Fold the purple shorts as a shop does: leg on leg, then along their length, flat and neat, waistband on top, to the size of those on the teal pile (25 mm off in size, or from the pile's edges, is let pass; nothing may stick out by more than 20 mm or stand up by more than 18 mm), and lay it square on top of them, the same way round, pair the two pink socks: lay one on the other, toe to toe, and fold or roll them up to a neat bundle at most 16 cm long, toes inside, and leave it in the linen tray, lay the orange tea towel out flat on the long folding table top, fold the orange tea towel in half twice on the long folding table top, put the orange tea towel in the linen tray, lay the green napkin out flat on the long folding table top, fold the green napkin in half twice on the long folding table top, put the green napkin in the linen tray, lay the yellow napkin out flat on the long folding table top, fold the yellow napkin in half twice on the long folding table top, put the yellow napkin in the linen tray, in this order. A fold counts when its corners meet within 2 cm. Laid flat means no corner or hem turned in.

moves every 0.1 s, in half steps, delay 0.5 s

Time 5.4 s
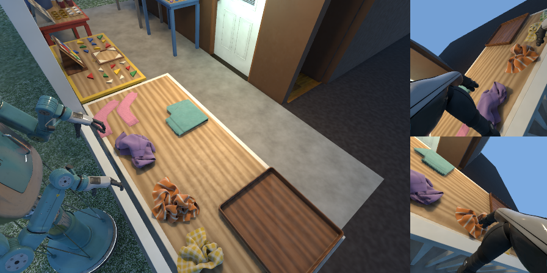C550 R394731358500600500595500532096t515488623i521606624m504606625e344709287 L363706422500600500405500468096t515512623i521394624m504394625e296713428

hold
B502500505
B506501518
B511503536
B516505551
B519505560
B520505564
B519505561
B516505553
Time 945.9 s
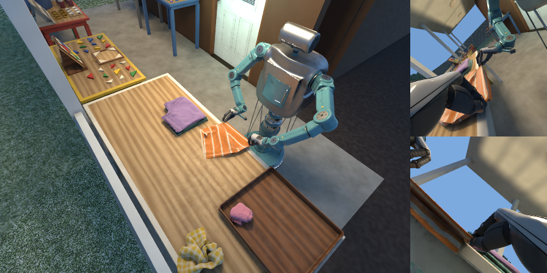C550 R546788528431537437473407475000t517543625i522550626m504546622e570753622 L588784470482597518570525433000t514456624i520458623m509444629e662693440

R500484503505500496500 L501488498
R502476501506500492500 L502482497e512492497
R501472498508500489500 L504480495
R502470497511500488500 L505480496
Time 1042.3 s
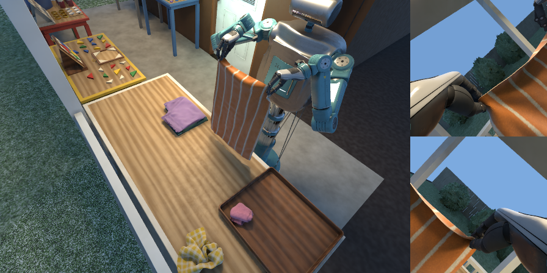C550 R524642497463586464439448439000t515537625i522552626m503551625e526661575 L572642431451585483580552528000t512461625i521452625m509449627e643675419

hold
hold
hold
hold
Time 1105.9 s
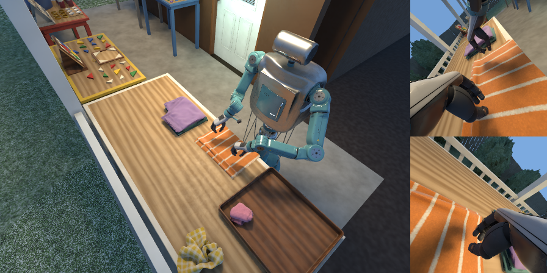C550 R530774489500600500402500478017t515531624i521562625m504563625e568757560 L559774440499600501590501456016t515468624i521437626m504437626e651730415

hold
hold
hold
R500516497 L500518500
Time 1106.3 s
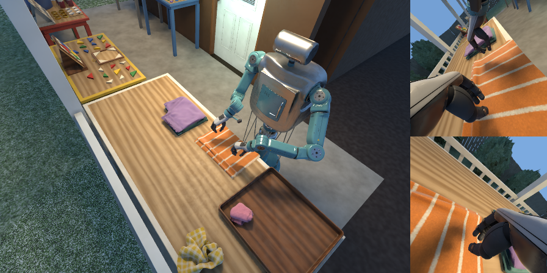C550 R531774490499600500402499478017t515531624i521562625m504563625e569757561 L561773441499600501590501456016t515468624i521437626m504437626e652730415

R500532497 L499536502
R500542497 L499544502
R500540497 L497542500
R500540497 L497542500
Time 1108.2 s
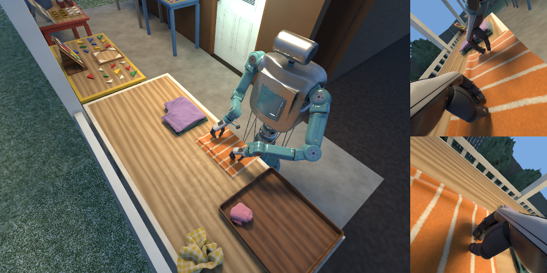C550 R531786489499600500402499478017t515531624i521562625m504563625e570758564 L560787441499600501590501456016t515468624i521437626m504437626e652735419

R500504500 L500504500
hold
R500502500 L500504500
R500502500
R500504500 L500502500
R500504500 L499502502
L499504502
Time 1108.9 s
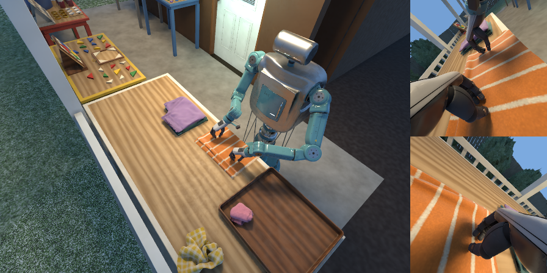C550 R531787489499600500402499478017t515531624i521562625m504563625e570758564 L560787441499600501590501456016t515468624i521437626m504437626e652735419

R500502500
R500504500 L500502500
hold
hold
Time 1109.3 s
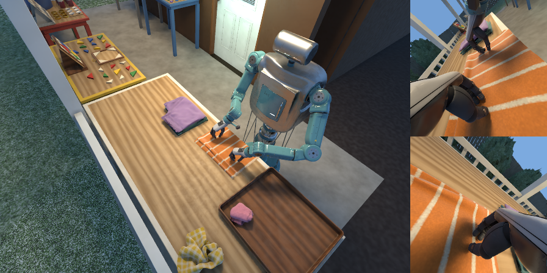C550 R531787489499600500402499478017t515531624i521562625m504563625e570758564 L560788441499600501590501456016t515468624i521437626m504437626e652735419

Lt501501501
Ri500501500
hold
Li500499500
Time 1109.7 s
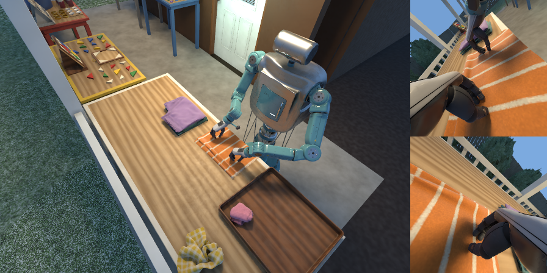C550 R531788489499600500402499478017t515531624i521562625m504563625e570758564 L560788441499600501590501456016t515469624i521438625m504437626e652735419

R497502498500498500500 L501504498
R490502493500496500500 L498504496501498498500t501502500
R481502488500492500500 L493502492501494498500
R472502481500490500500 L488502489500490500500t500502500
R467502478499488502500 L488502486500486500500
R466502475499486502500 L488502489500486500500i500501500
R466502475500486500500 L490502490500486500500
R465502473500484500500 L490502493500484500500t499501500
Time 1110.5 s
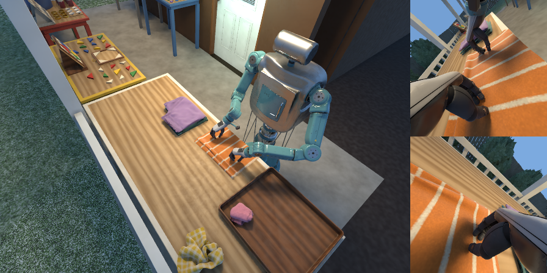C550 R530788488499600500403499476018t515531624i521563625m504563625e569757564 L560788441499600501590501457016t516469625i521437625m504437625e651735420

R466502475500484500500 L492502494500484500500
R466502475499484502500 L494502495500484500500m500499500
R469500474499482502500 L494502498500484500500t499500500i500499500
R471502476500482500500 L496502499500482500500
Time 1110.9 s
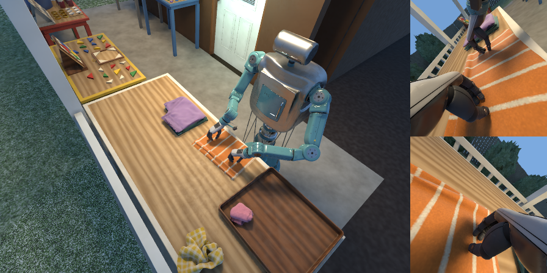C550 R523788483499600500406499467018t515530624i521563625m504563625e564755561 L557788439499600501594501465017t516470625i521437625m504438625e650736420

R474502475500484500500 L497502500500482500500
R475502476500484500500t500502500 L497502500500484500500
R477500478499482502500 L496502502500484500500
R477502478499482502500 L496502505500482500500
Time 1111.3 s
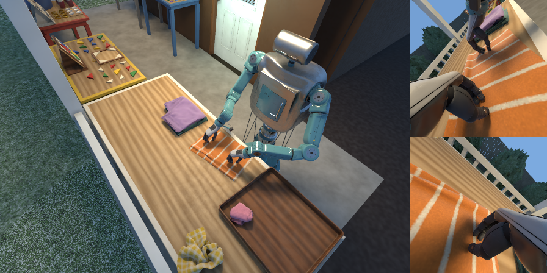C550 R516788478499600499410499456018t515530624i521563625m504563625e559752558 L556788438499600501597501477017t516470624i521438625m504438625e650737422

R480502477500484500500 L498502506500482500500t500499500
R482502477500484500500t500501500 L500502507500484500500
R484502478498484499500 L501502508500484500500
R484502481498484499500 L503502510498484499500
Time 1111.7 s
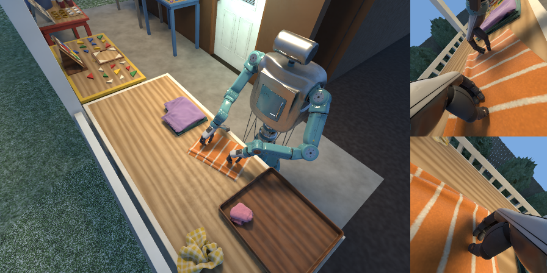C550 R511788473499600500416499445018t515530624i521563625m504563625e554749555 L555788438499600501599501489017t515470624i521438625m504437625e651739423

R484502481499482502500 L502502511498484499500t501501500m501500500
R487502480499482502500 L502502511500482500500
R489502482500484500500 L502502511500482500500
R492502481500484500500 L503502512500484500500
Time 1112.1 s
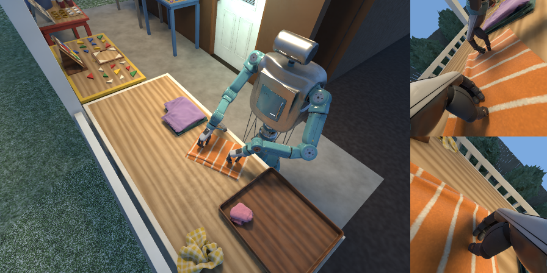C550 R507788468499600500423499436018t515531625i521563625m504563625e551746552 L555788439499600501600501501017t514469624i521437625m504437625e651742426

R492502481500484500500 L504502515500484500500
R493502482500482500500 L504504515500484500500m499500500
R495502484499484502500 L505502514500484500500
R497500488499488502500 L503502512500488500500
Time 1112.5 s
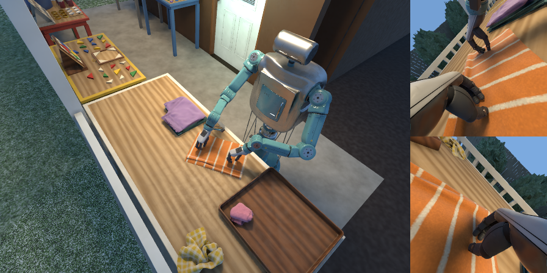C550 R504788464499600499432499427018t515531625i521563625m504563625e548743550 L555788441499600500599501514017t515469624i521437625m505437625e651744429

R499502492498492499500 L504502508500492500500
hold
hold
hold
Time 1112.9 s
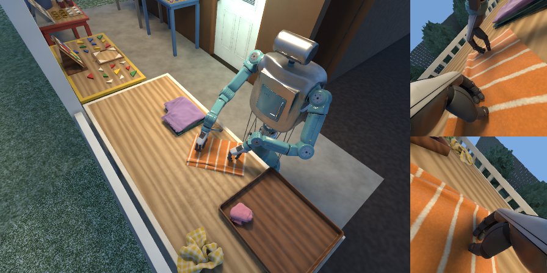C550 R502788461499600500442499419018t515531625i521563625m504563625e545740547 L556788443499600500597501525017t515469624i521437625m504437625e651747433

Lm500501499
hold
R498502499500498500500 L499502502501498498500m500501500
R499502494500496500500 L501502506500494500500t501502501m500500501
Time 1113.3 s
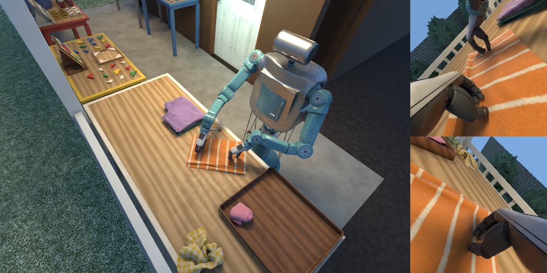C550 R502788459499600499446499416018t515531625i521563625m504563625e545739546 L557788445499600500595501530017t515469624i521437625m504437625e651748434

R499502492500492500500 L502502511500490500500
R500502487500488500500 L504502515498488499500
R498502486500486500500 L504504518498486499500
R501502486500484500500t501501499 L506502519500484500500i500501500
R502502487500484500500 L506502519500484500500
R502502487500484500500 L506502519500484500500
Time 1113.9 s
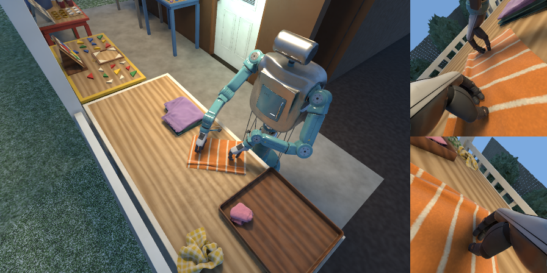C550 R502788458499600499448499414018t515531625i521563625m504563625e544739545 L557788446499600500594501534017t515469624i521437625m504438625e651749435

R502502487499484502500t501501500 L506502522500482500500
R505502486499484502500t500501500i500499500 L506502522500482500500
R507500488500484500500t500505499i500496499m500498500 L508502523500484500500
R508502489500484500500t501510497i500493498m500497499 L507502520500484500500t501501500
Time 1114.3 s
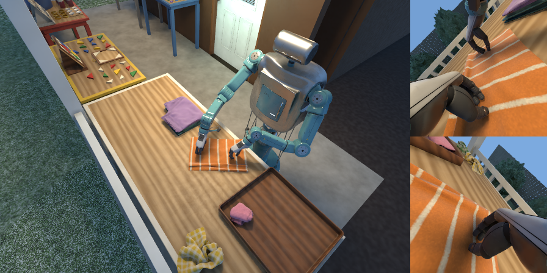C550 R502788455500600499458499409017t515531624i521563625m504563625e543736542 L558788449499600500590501544017t515469625i521437625m504438625e650751440

R508502489500484500500t501509498m500497499 L507502520500484500500
R508500489500484500500t500503499i500498499 L506502522498484499500
R508500489500484500500t499498501i500501501 L506502525498484499500i500499500
R511502488500484500500t499491502i500507502m500503501 L506502522500482500500
